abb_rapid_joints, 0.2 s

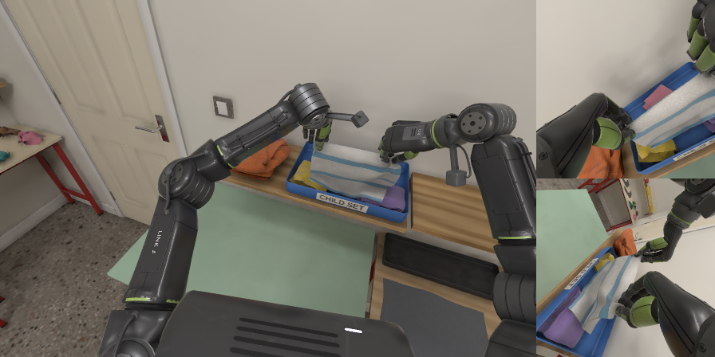R joints 101 20 -55 57 90 -82 -62, 633 -86 524, 54 0 -84, 0 100 0, 0, tips 19 39 124, 21 56 126, 4 48 126, -12 47 121, -27 49 109. L joints 109 20 -73 69 63 -86 46, 636 97 520, 18 0 -98, -98 0 -18, 0, tips 17 -37 125, 25 -51 126, 4 -51 127, -12 -47 121, -28 -50 110. Torso joints 451. Base. Camera 29 4 923, 69 28 -67, 38 -93 0
T_ROB_R: MoveAbsJ [101.4,19.9,-55.0,57.2,90.3,-82.0,-61.7], vmax, fine, tool0;
T_ROB_R: g_MoveTo 0.0;
T_ROB_R: Set_thumb [18.8,39.2,124.3];
T_ROB_R: Set_index [21.3,55.8,126.0];
T_ROB_R: Set_middle [4.1,48.5,125.7];
T_ROB_R: Set_ring [-12.1,46.9,121.4];
T_ROB_R: Set_little [-27.3,49.2,109.1];
T_ROB_L: MoveAbsJ [109.3,19.9,-73.4,68.9,62.9,-86.0,46.0], vmax, fine, tool0;
T_ROB_L: g_MoveTo 0.0;
T_ROB_L: Set_thumb [17.2,-36.6,125.1];
T_ROB_L: Set_index [24.7,-51.0,125.9];
T_ROB_L: Set_middle [4.1,-50.9,126.7];
T_ROB_L: Set_ring [-12.1,-47.0,121.3];
T_ROB_L: Set_little [-28.0,-49.5,109.6];
Set_torso [451.1];
Set_base [0.0,0.0,0.0];

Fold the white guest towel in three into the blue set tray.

T_ROB_R: MoveAbsJ [100.7,20.4,-54.8,58.4,90.9,-83.0,-60.2], vmax, fine, tool0;
T_ROB_R: Set_thumb [17.3,60.4,115.0];
T_ROB_R: Set_index [19.6,42.2,120.6];
T_ROB_R: Set_middle [4.2,41.7,122.1];
T_ROB_R: Set_ring [-12.0,46.9,121.4];
T_ROB_R: Set_little [-28.0,49.4,109.1];
T_ROB_L: MoveAbsJ [109.0,20.3,-73.1,69.9,63.8,-87.3,46.5], vmax, fine, tool0;
T_ROB_L: Set_thumb [17.1,-61.5,115.5];
T_ROB_L: Set_index [19.6,-36.1,119.4];
T_ROB_L: Set_middle [4.6,-43.3,122.7];
T_ROB_L: Set_ring [-12.1,-47.0,121.4];
Set_base [0.0,0.2,0.0];
